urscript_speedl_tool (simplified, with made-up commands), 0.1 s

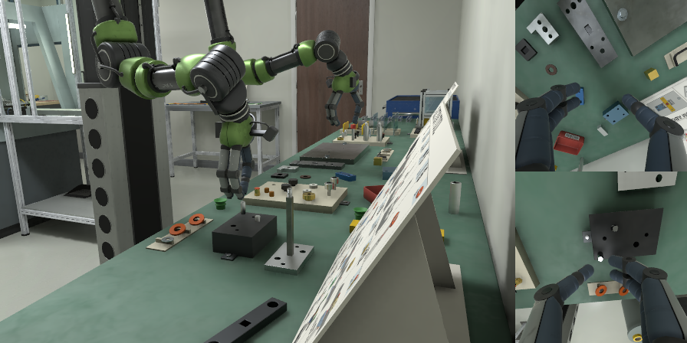R -43 221 804, -1 100 -3, -39 -3 -92, 21, tips 0 -19 145, 12 19 146, -12 19 146. L 272 148 1321, 0 100 0, 90 0 44, 60, tips 0 39 146, 12 -38 146, -12 -38 146. Base. Camera 313, -1 23 97, 100 3 0

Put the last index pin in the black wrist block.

right: speedl(in_tool([0.006, -0.005, 0.029, 0.00, 0.00, 0.00]), a=5)
right: rq_move(210)
right: set_thumb([0.000, 0.000, 0.000])
right: set_index([0.000, 0.000, 0.000])
right: set_middle([0.000, 0.000, 0.000])
left: speedl(in_tool([0.000, 0.000, 0.000, 0.00, 0.00, 0.00]), a=5)
left: rq_move(134)
left: set_thumb([0.000, 0.000, 0.000])
left: set_index([0.000, 0.000, 0.000])
left: set_middle([0.000, 0.000, 0.000])
set_base([0.000, 0.000, 0.00])
